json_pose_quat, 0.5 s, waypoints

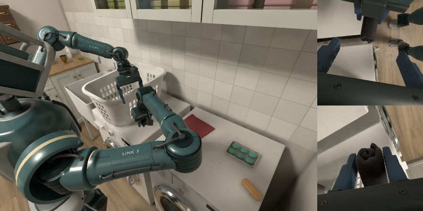R 416 -94 1093, 8 32 -94, -96 27 1, 40. L 429 -25 1204, -9 -32 -94, -95 31 -1, 92. Camera 70 -585 1614, 55 59 -58, 69 -72 -7
{"right": {"position": [0.416, -0.094, 1.093], "rotation": [0.131, -0.594, 0.786, 0.107], "gripper": 0.040}, "left": {"position": [0.429, -0.025, 1.204], "rotation": [0.133, 0.580, -0.797, 0.104], "gripper": 0.092}}

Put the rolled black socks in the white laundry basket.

{"right": {"position": [0.412, -0.082, 1.099], "rotation": [0.136, -0.596, 0.784, 0.111], "gripper": 0.032}, "left": {"position": [0.431, -0.027, 1.197], "rotation": [0.136, 0.596, -0.783, 0.109]}}
